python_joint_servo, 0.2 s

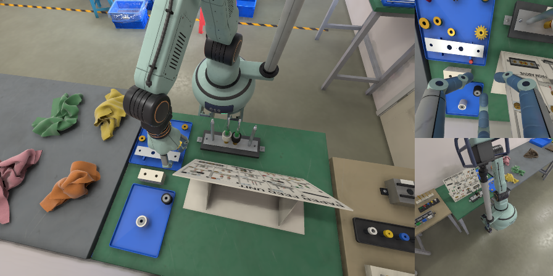R joints 15 7 109 4 53 -85, 398 -105 911, 0 1 -100, 39 92 1, 44, tips 0 -30 147, 26 15 147, -26 15 146. Torso joints 155. Base. Camera 626 71 1484, -47 -11 -88, -18 98 -3
arm.servo_j([0.265, 0.129, 1.911, 0.076, 0.920, -1.481])
arm.gripper.move(0.044)
arm.move_thumb(0.000, -0.030, 0.147)
arm.move_index(0.026, 0.015, 0.147)
arm.move_middle(-0.026, 0.015, 0.146)
torso.move(0.155)
base.move(0.000, 0.000, 0.000)

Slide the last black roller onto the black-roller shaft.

arm.servo_j([0.278, 0.267, 1.813, 0.071, 0.876, -1.524])
